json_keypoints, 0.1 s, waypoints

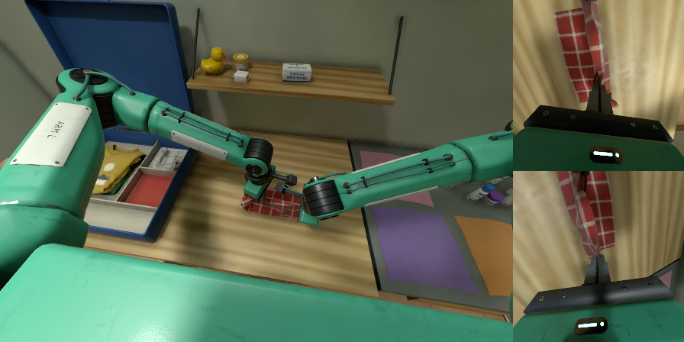R 438 -95 95, 39 2 -92, 92 -9 39, 2. L 457 43 96, 6 -7 -100, -92 37 -8, 2. Base. Head 9 52. Camera 130 11 648, 61 9 -79, 15 -99 0
{"right": {"points": [391.1, -97.5, 205.8, 428.3, -94.3, 91.2, 448.3, -96.3, 99.8]}, "left": {"points": [449.2, 51.0, 215.0, 446.5, 46.7, 94.6, 466.6, 38.5, 96.4]}, "base": [0.0, 0.0, 0.000], "head": [0.152, 0.899]}

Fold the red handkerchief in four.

{"right": {"points": [377.6, -94.6, 173.8, 435.6, -94.1, 68.2, 452.2, -95.8, 79.3]}, "left": {"points": [459.1, 51.8, 192.5, 459.6, 46.9, 72.2, 477.3, 37.9, 74.2]}, "head": [0.149, 0.899]}
